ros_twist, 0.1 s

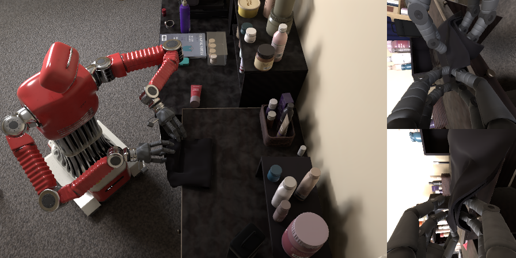R 664 169 46, 57 82 -12, -6 -10 -99, 24, tips 18 -20 146, 18 21 146, -18 20 146, -18 -20 147. L 647 246 51, 90 -7 -43, -43 4 -90, 0, tips 18 3 147, 18 -7 147, -18 -5 147, -18 5 147. Camera 1248 -284 1300, -39 40 -83, 72 70 0

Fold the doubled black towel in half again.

right_twist: {linear: {x: 0.000, y: 0.000, z: 0.000}, angular: {x: 0.00, y: 0.00, z: 0.00}}
right_gripper: {position: 0.024}
right_thumb: {thumb_x: 0.000, thumb_y: 0.000, thumb_z: 0.000}
right_index: {index_x: 0.000, index_y: 0.000, index_z: 0.000}
right_middle: {middle_x: 0.000, middle_y: 0.000, middle_z: 0.000}
right_ring: {ring_x: 0.000, ring_y: 0.000, ring_z: 0.000}
left_twist: {linear: {x: 0.005, y: 0.002, z: -0.003}, angular: {x: 0.00, y: 0.01, z: 0.09}}
left_gripper: {position: 0.000}
left_thumb: {thumb_x: 0.000, thumb_y: 0.000, thumb_z: 0.000}
left_index: {index_x: 0.000, index_y: 0.000, index_z: 0.000}
left_middle: {middle_x: 0.000, middle_y: 0.000, middle_z: 0.000}
left_ring: {ring_x: 0.000, ring_y: 0.000, ring_z: 0.000}
